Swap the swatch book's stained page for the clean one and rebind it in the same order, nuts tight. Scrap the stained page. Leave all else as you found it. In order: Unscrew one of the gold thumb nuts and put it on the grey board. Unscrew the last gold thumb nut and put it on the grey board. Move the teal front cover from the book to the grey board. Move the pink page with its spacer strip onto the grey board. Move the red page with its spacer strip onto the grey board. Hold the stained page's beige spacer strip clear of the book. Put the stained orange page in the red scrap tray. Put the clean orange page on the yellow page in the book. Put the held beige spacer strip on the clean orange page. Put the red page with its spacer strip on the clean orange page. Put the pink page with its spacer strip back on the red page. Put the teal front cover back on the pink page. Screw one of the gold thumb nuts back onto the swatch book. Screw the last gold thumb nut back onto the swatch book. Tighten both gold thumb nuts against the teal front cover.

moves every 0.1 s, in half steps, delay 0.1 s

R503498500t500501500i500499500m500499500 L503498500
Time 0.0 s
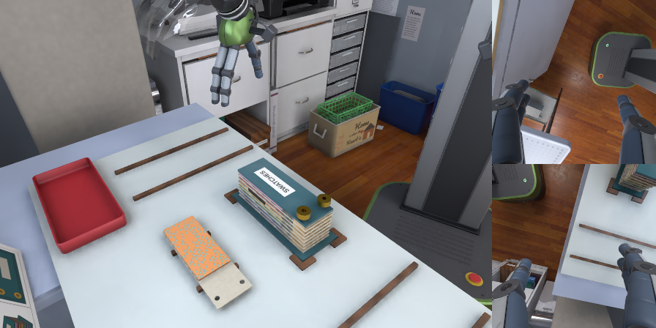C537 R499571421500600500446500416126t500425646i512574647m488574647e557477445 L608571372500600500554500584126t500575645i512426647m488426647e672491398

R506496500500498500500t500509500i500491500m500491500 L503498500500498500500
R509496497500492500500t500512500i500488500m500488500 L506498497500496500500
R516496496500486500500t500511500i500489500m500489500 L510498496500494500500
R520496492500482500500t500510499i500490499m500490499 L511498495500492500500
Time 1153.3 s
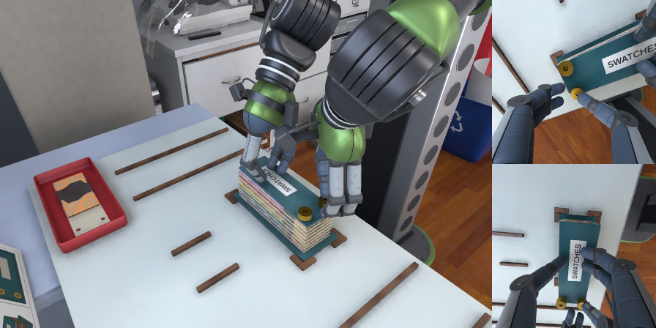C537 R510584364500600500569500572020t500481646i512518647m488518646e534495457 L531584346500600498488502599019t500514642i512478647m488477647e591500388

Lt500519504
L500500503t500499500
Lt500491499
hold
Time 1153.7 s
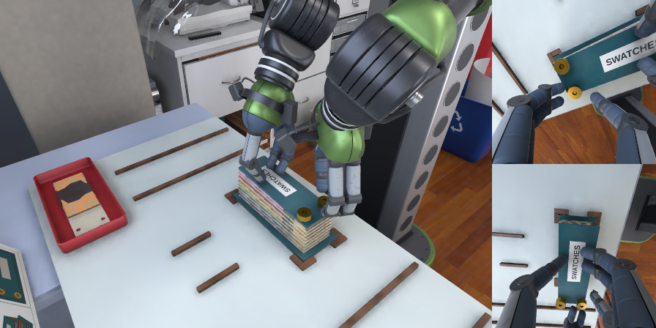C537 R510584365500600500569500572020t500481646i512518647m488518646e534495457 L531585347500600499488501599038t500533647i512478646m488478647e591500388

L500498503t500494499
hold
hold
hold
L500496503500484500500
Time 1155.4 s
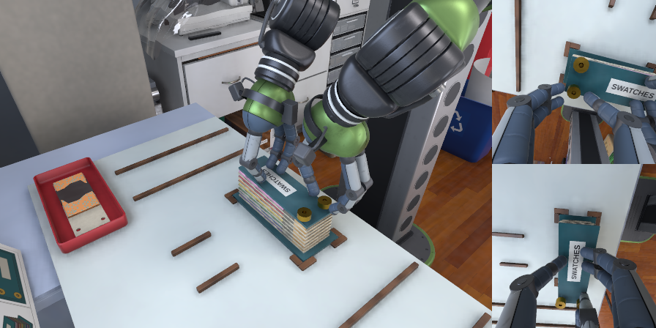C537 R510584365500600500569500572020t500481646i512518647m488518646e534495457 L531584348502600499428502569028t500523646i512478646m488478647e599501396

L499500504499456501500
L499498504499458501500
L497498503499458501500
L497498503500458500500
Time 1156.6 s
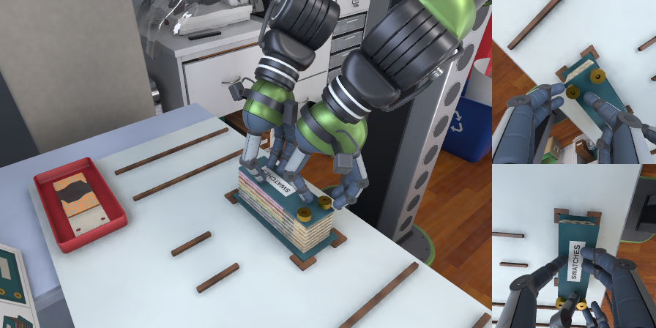C537 R510584365500600500569500572020t500481646i512518647m488518646e534495457 L530585349501600500401501511028t500523646i512478646m488478647e606501403

hold
hold
hold
L503500500
hold
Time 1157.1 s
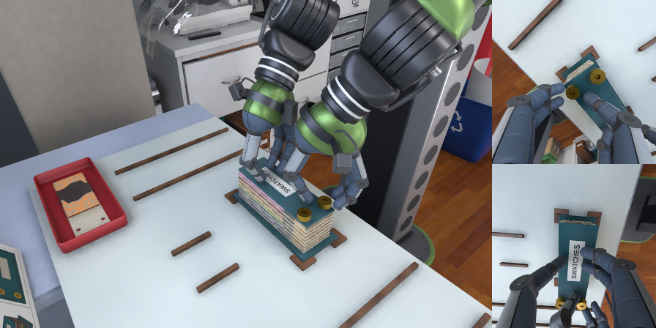C537 R510584365500600500569500572020t500481646i512518647m488518646e534495457 L530585349502600500401502511028t500523646i512478646m488478647e606501403

hold
hold
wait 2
Lt500495500i500505500m500506500
hold
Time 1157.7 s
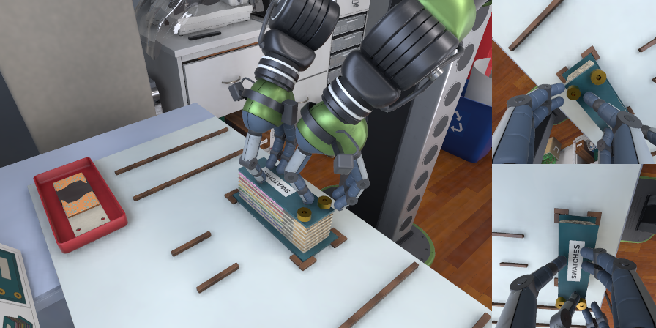C537 R510584365500600500569500572020t500481646i512518647m488518646e534495457 L530585348502600500401502511027t500523646i512478646m488478647e606501403

Lt500495500m500506500
Lt500495500i500505500m500506500
Lt500495500i500505500m500506500
Lt500495500i500505500m500506500
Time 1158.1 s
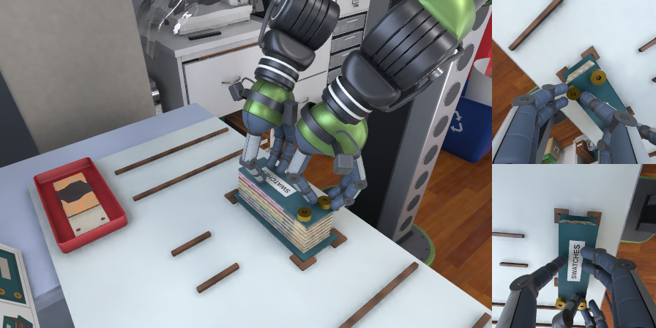C537 R510584365500600500569500572020t500481646i512518647m488518646e534495457 L530585348502600500401502511015t500517646i512484647m488486647e606501403

Lt500495500i500505500
Lt500498500i500503500m500501500
Lt500495498i500504498m500504498
Lt500492496i500507497m500507497
Lt500489495i500509496m500508496
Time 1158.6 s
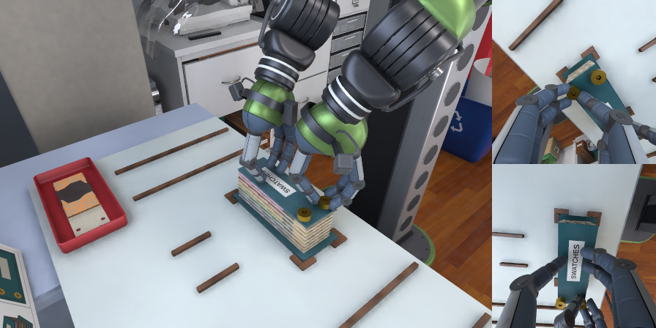C537 R510584365500600500569500572020t500481646i512518647m488518646e534495457 L530585349502600500401502511007t500513646i512487647m488490647e606501403

Li500508497m500506498
Lt500492497m500503499
Li500509497m500501500
Lt500494497i500508497m500499500
Lt500495498i500506498m500498501
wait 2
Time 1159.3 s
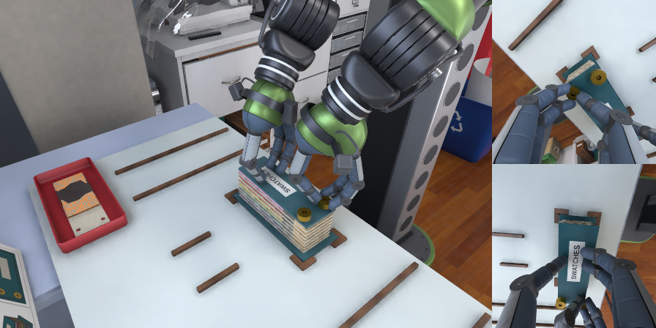C537 R510584365500600500569500572020t500481646i512518647m488518646e534495457 L530585349502600500401502510002t500511644i512487646m488496645e606501403

hold
L501500501
L501502501
L501504501m500501500
L501504501
L501506501t500494498i500507497m500502499
Li500508497m500502499
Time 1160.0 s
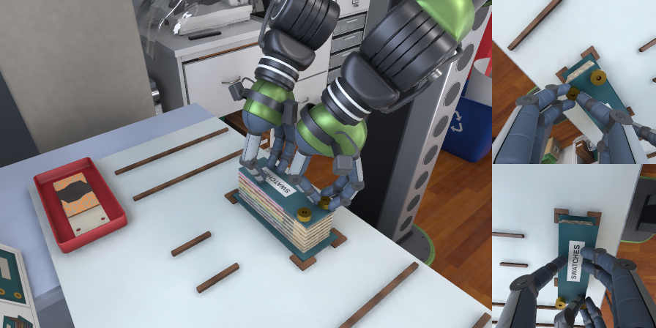C537 R510584365500600500569500572020t500481646i512518647m488518646e534495457 L530585349502600500401502510002t500510644i512487646m488496645e606501403

Lt500493497i500509496m500503498
hold
Lm500502499
Li500510497m500501500
L503504500500502500500t500492497i500512496m500502499
L504506501500516500500t500487494i500516494m500507497
L504506501500530500500t500486494
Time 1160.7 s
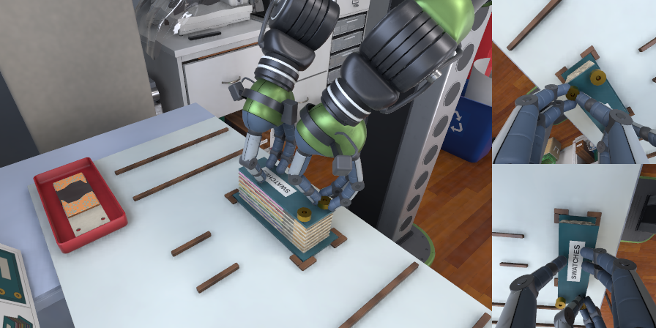C537 R510584365500600500569500572020t500481646i512518647m488518646e534495457 L530585349501600500401501511000t500510644i512487646m488498644e606501403

L504506501500542500500
L506508500500546500500t500485493i500515494
L507508499501546499500
L507508499501542499500
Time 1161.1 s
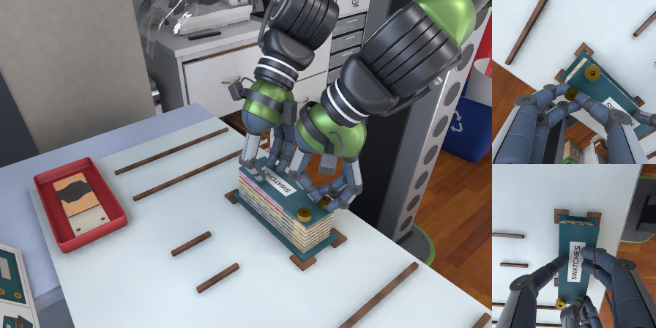C537 R510584365500600500569500572020t500481646i512518647m488518646e534495457 L529586349501600499406502535000t500508643i512486646m488506640e604501401

L507508499501530499500i500515495m500498501
Li500516495
L507508502501506501500
hold
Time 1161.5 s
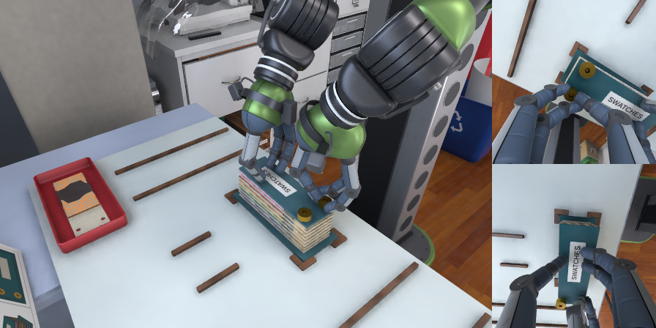C537 R510584365500600500569500572020t500481646i512518647m488518646e534495457 L530586349502600499413502549000t500508643i512486646m488507639e601501399

hold
hold
L507508499
hold
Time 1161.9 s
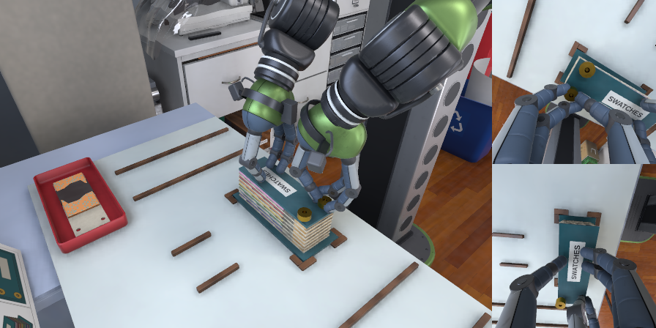C537 R510584365500600500569500572020t500481646i512518647m488518646e534495457 L530586349501600499413501550000t500509643i512486646m488507639e602501399

L507508499501504499500
L508508500501518499500t500484492i500516494m500497501
L508508500501532499500
L508508500500542500500t500485493m500497502
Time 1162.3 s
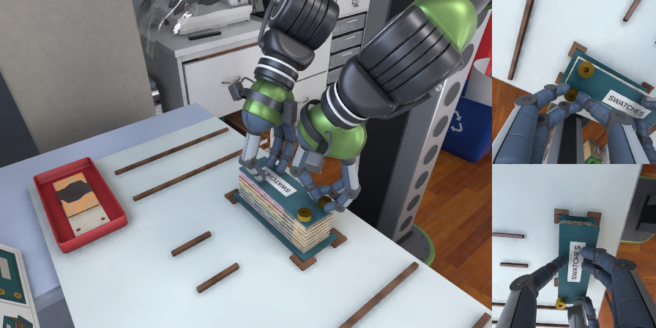C537 R510583365500600500569500572020t500481646i512518647m488518646e534495457 L530585349501600499416502555000t500509643i512486646m488507639e601501398

L508508500500544500500t500484492
L509508497500546500500t500483492i500517494m500501500
L507508496501542499500
L504508496501530499500m500501500
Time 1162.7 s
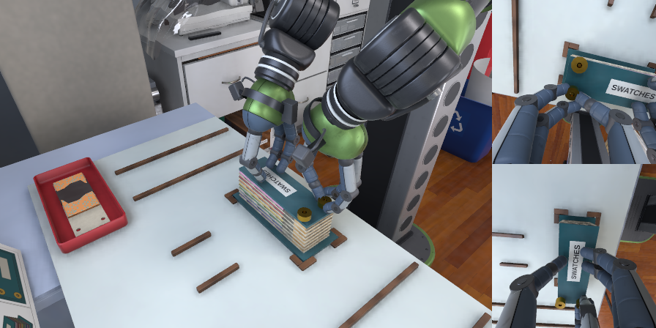C537 R510583365500600500569500572020t500481646i512518647m488518646e534495457 L530586349501600498434502575000t500509643i512486646m488505640e599501396

hold
Lt500484492i500517494m500499500
hold
Lt500485493i500516494m500498500
Lt500490495i500511496m500499500
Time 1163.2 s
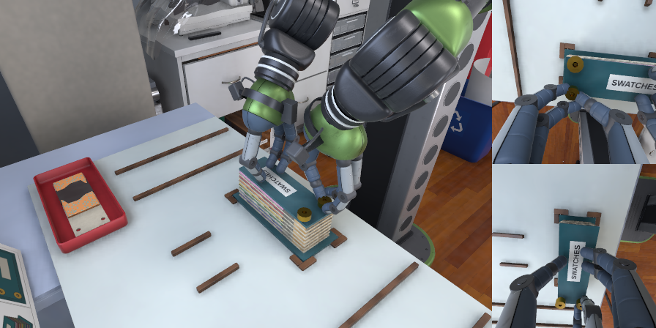C537 R510583365500600500569500572020t500481646i512518647m488518646e534495457 L531585349501600498441502581000t500509644i512486646m488505640e597501394

L503506497t500497499i500503499m500501500
L503502497t500501500i500499500m500500501
L503498497t500502500i500498500m500498500
L503494497t500503500i500497500m500496500
L501492499t500504500i500496500m500493501
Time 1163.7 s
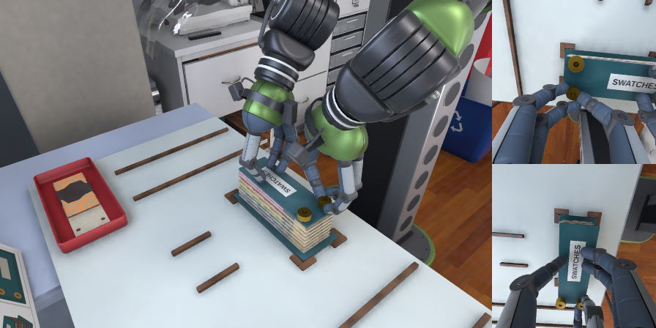C537 R510584365500600500569500572020t500481646i512518647m488518646e534495457 L531585348501600499441502581002t500513644i512484646m488504640e597501394

L500490500t500509500i500493500m500482504
Lt500510501i500496501m500476506
Li500498500m500479505
Lt500502501m500490502
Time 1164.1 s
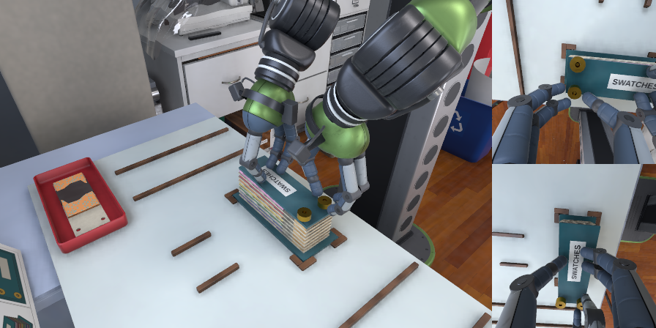C537 R510583365500600500569500572020t500481646i512518647m488518646e534495457 L531584348501600499441502581023t500522645i512478647m488485645e597501394

L500498503t500499501m500497501
hold
L501498501500498500500
L501498501500494500500t500499500
L501498501500488500500
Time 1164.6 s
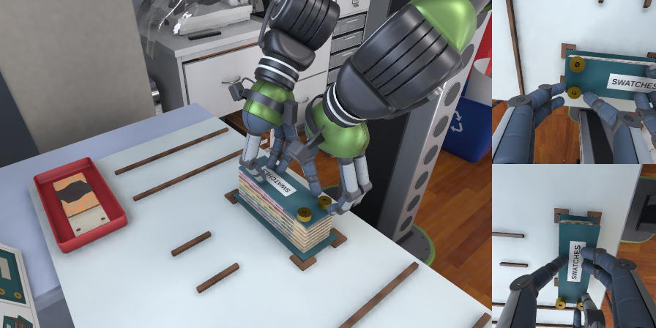C537 R510584365500600500569500572020t500481646i512518647m488518646e534495457 L531584348501600499441502581027t500523646i512479646m488479647e597501394

L499498501499480499500
L497498500499474499500
L497498500499468499500
L499498499499464499500
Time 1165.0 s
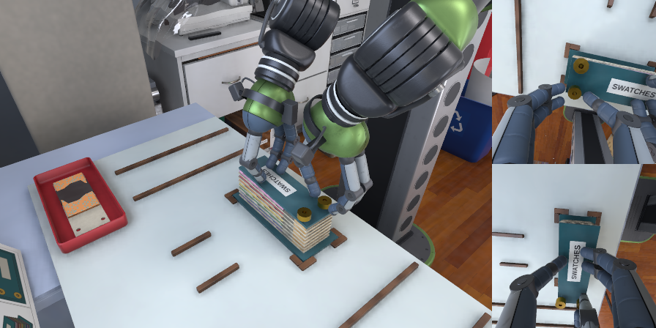C537 R510584365500600500569500572020t500481646i512518647m488518646e534495457 L531584348502600499431502573026t500522646i512479646m488479647e598501395

L499498499499460499500
L497498497499458499500
L497498497497458497500
L496500499497458497500
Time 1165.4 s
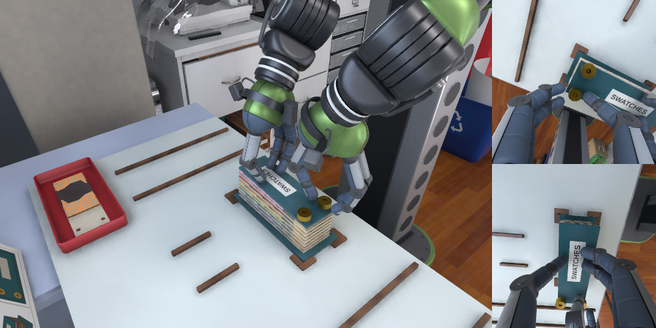C537 R510584365500600500569500572020t500481646i512518647m488518646e534495457 L530584347504600499415504553026t500522646i512479646m488479647e600501397

L497498500496460499500
L497498500497460500500
L499498499497464500500
L499498499499468499500
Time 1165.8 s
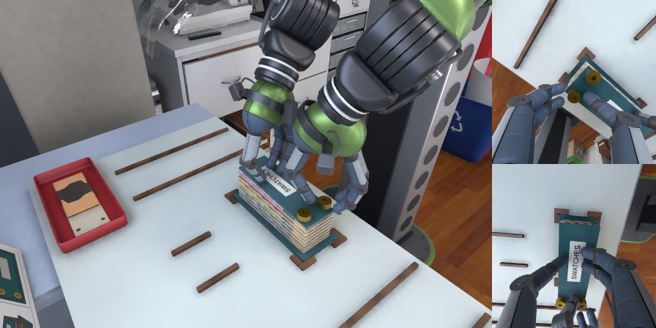C537 R510584365500600500569500572020t500481646i512518647m488518646e534495457 L530584346505600499405506530026t500522646i512479646m488479647e602501399

L499498499499476499500
L497498500499482499500
hold
hold
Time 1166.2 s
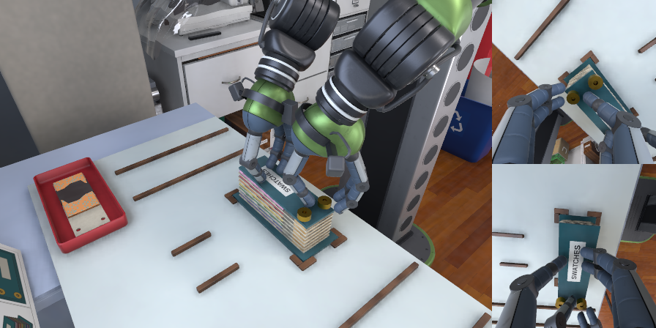C537 R510584365500600500569500572020t500481646i512518647m488518646e534495457 L529584346507600499402507516026t500522646i512479646m488479647e603501400

hold
Lt500498500m500501500
Lt500497499i500501500m500502500
L501502504t500491497i500506499m500506498
Lt500497499i500501500m500502500
L501504504t500493498i500505499m500505499
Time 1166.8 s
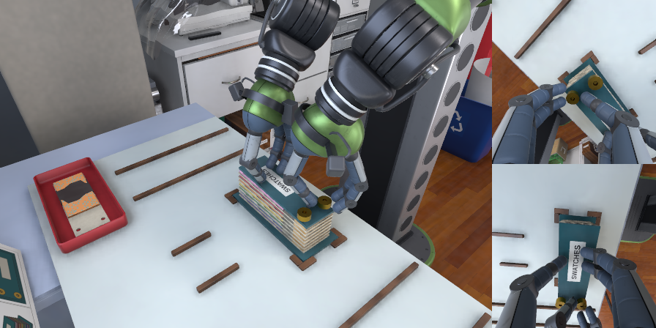C537 R510584365500600500569500572020t500481646i512518647m488518646e534495457 L529584346507600499401507515018t500517644i512481646m488482646e603501400

L501504501t500504502i500499501m500498501
L501504501
L501504501t500506502
hold
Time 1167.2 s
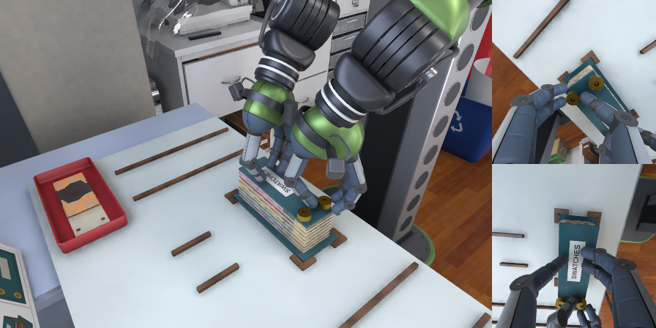C537 R510584365500600500569500572020t500481646i512518647m488518646e534495457 L529585346507600499401507515019t500518645i512482647m488481646e603501400

hold
L499504501t500497501i500505500m500504500
L499508501t500496500m500505500
L500508500t500496500i500506500m500505500
Lt500495500i500506500m500501500
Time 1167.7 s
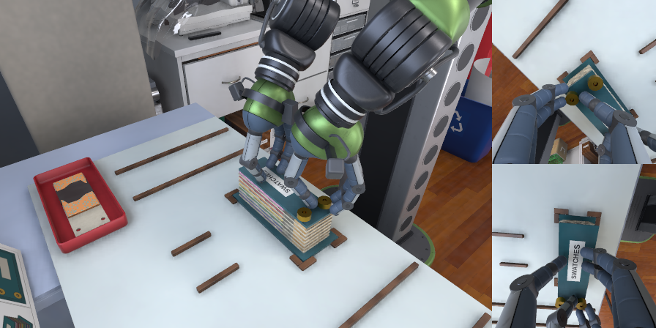C537 R510584365500600500569500572020t500481646i512518647m488518646e534495457 L529585346506600499401506515016t500516645i512484647m488482647e603501400

Lm500501499
Lt500499500i500501500m500504499
L504508501t500497498i500503498m500508497
Lt500493497i500505497m500512497
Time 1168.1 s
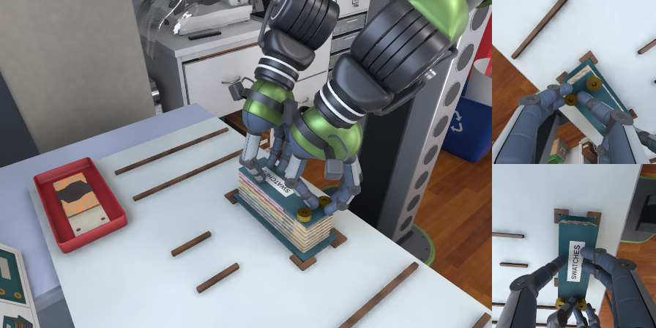C537 R510584365500600500569500572020t500481646i512518647m488518646e534495457 L529585346506600499401506515011t500513645i512489647m488481647e603501400

Lt500492496i500506497m500512496
Lt500493497
hold
Lt500491497i500503499m500513496
Lt500486494i500506497m500517494
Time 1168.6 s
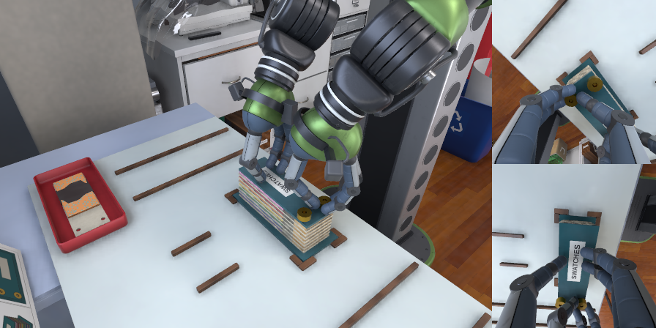C537 R510584365500600500569500572020t500481646i512518647m488518646e534495457 L529585346506600499401506515006t500512644i512494644m488482647e603501400

L504504501500502500500t500485493i500507497
L503504503500514500500m500517494
L503504503500528500500t500487494m500518493
L501502504500538500500
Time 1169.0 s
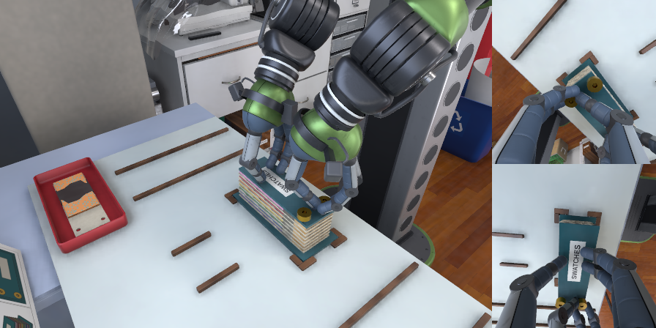C537 R510584365500600500569500572020t500481646i512518647m488518646e534495457 L529586346506600499402506518001t500509643i512500642m488482647e602501399

L501502504500542500500
L501502504500542500500
L501502504500540500500
L503502506500528500500t500490496i500500501m500517494
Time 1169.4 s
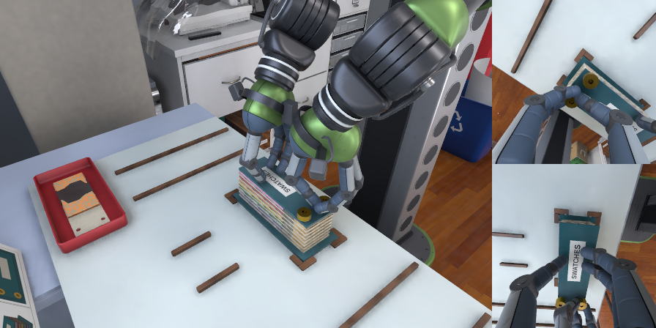C537 R510584365500600500569500572020t500481646i512518647m488518646e534495457 L528586346506600497409506540000t500508642i512501641m488482647e600501397

Lt500489495i500501499m500518493
hold
hold
Lt500489495i500501500m500518494
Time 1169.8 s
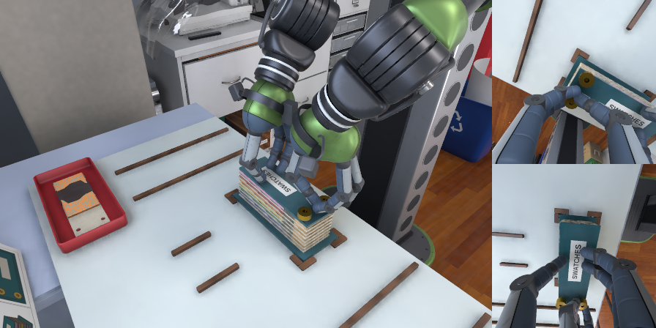C537 R510584365500600500569500572020t500481646i512518647m488518646e534495457 L528586346505600496414507551000t500507642i512501641m488482647e599501396

hold
Li500502500
L503502506t500491496
Lt500495498i500501500m500508498
L503498506t500499500i500499500m500501500
L503494506t500501500i500498500m500499500
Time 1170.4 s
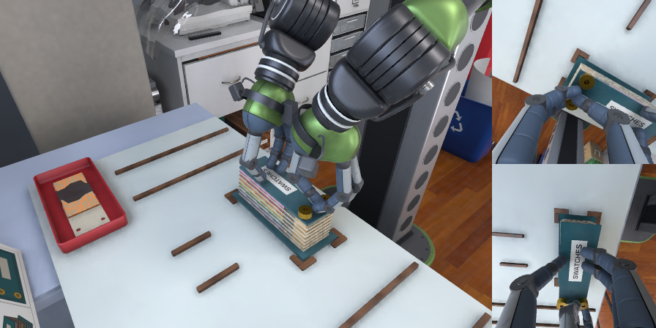C537 R510584365500600500569500572020t500481646i512518647m488518646e534495457 L528586346506600497414507551000t500504641i512502641m488485646e599501396

L504490504t500503500i500497500m500498500
L504486504t500504499i500496500m500497499
L503480503t500508501i500488502m500494499
L501478504t500511502i500485504m500494500
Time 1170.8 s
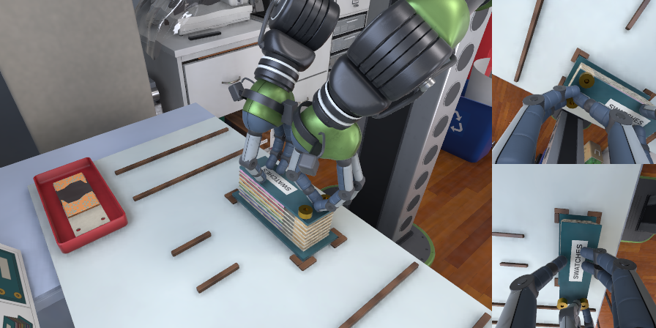C537 R510584365500600500569500572020t500481646i512518647m488518646e534495457 L528584346506600497414506551001t500508642i512499641m488482646e600501397

L501480504t500510503i500486504m500498500
L500484503i500490503m500501501
Lt500503502
Li500497501
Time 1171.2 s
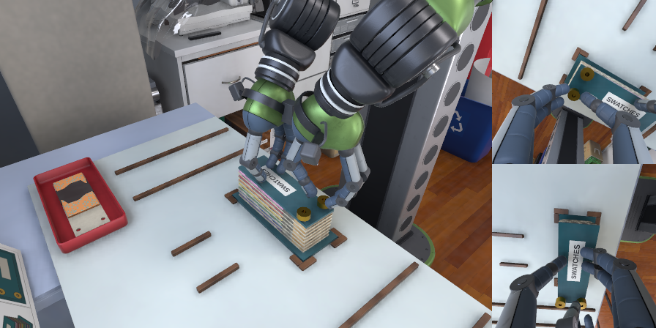C537 R510584365500600500569500572020t500481646i512518647m488518646e534495457 L529581346506600497414506551021t500519644i512484645m488479646e601501398

Lt500501501i500498501
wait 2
L497498500500498500500
L493498498500494500500
L490498496500490503500
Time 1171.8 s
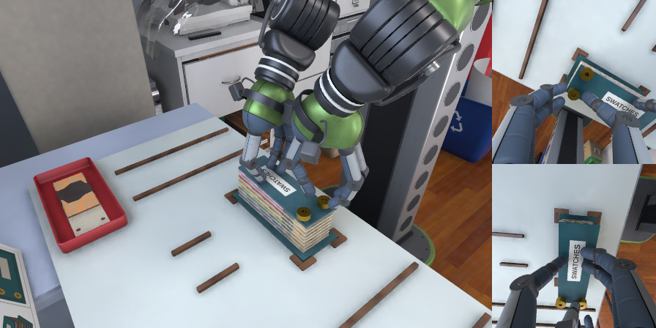C537 R510584365500600500569500572020t500481646i512518647m488518646e534495457 L529581346506600497414506551024t500521646i512480647m488480647e600501397

L487498493500488503500
L485498493501486504500
L482498490500482503500
L482498490500480503500
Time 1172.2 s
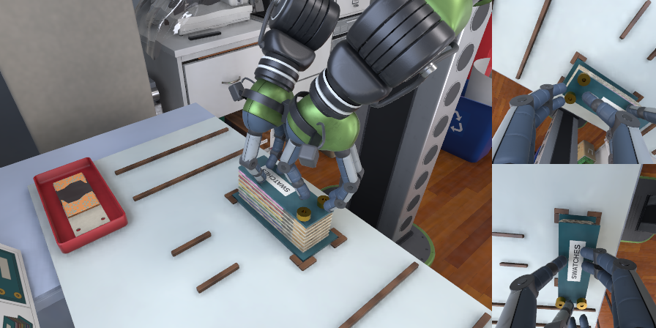C537 R510584365500600500569500572020t500481646i512518647m488518646e534495457 L526580345504600498411505544024t500521646i512480647m488480647e599501396

L480496488500480503500
L480498488501482504500
L482500490501482504500
L487506493
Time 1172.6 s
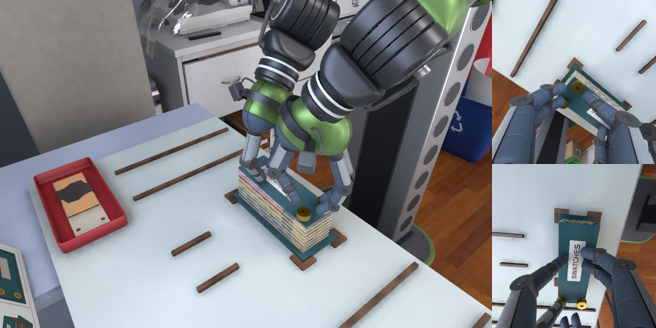C537 R510584365500600500569500572020t500481646i512518647m488518646e534495457 L523580342503600499406503533024t500521646i512480647m488480647e598501395

L492512497500492500500
L497512500
L499510501
hold
